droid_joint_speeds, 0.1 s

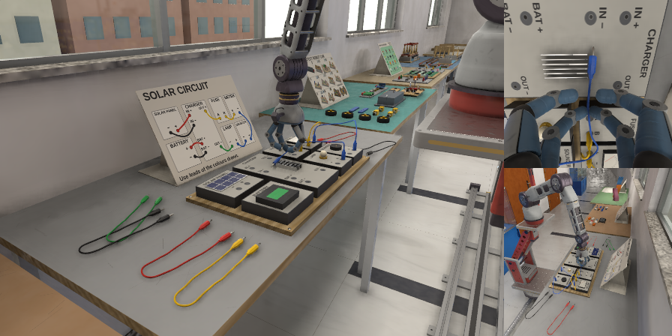R joints 21 62 99 1 18 -22, 626 -195 76, 1 0 -100, 100 1 1, 22, tips 18 -20 130, 18 18 128, -18 8 145, -18 -8 145. Torso joints 626. Base. Camera 128 772 451, 51 -78 -37, -84 -54 -1

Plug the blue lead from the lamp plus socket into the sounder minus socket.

[0.00, -0.06, 0.03, 0.00, 0.03, 0.00, 0.82, 0.000, 0.000, 0.000, 0.000, 0.000, 0.000, 0.000, 0.000, 0.000, 0.000, 0.000, 0.000, 0.000, 0.000, 0.000, 0.00]
